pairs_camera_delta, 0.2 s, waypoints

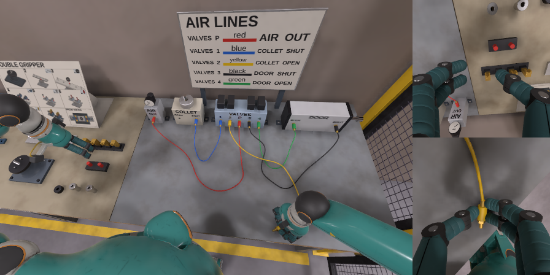R 247 289 640, 3 56 83, 45 73 -51, 7, tips 0 -11 145, 12 13 146, -12 13 146. L -411 43 641, 11 44 89, -95 -20 22, 40, tips 0 29 145, 12 -28 147, -12 -28 146. Base. Camera 732, -8 -53 -85

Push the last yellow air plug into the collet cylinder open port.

R: position x=+0 y=-3 z=-2 grip=-7 thumb thumb_x=+0 thumb_y=+6 thumb_z=-2 index index_x=+0 index_y=-5 index_z=-1 middle middle_x=+0 middle_y=-5 middle_z=-1 | L: grip=-1 thumb thumb_x=+0 thumb_y=+0 thumb_z=+0 index index_x=+0 index_y=-1 index_z=+0 middle middle_x=+0 middle_y=+0 middle_z=+0 | base forward=+0 left=+0 turn_left=+0.0
